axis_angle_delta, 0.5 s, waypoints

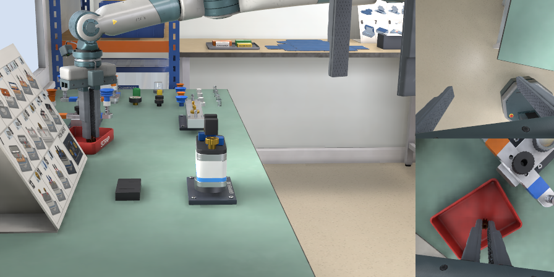R 756 -503 32, 0 0 -100, -96 -28 0, 12. L 622 402 307, 0 0 -100, 0 -100 0, 128. Base. Camera 1125 1062 439, -39 -89 -26, -92 40 1

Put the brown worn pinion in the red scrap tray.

right position: 0.0 -0.1 -0.6; rotation: -0.52 -0.85 0.10 0.1; gripper: 2.7
left position: 0.0 0.0 0.0; rotation: -0.11 -0.99 0.05 0.1
base: 0.0 0.0 0.0
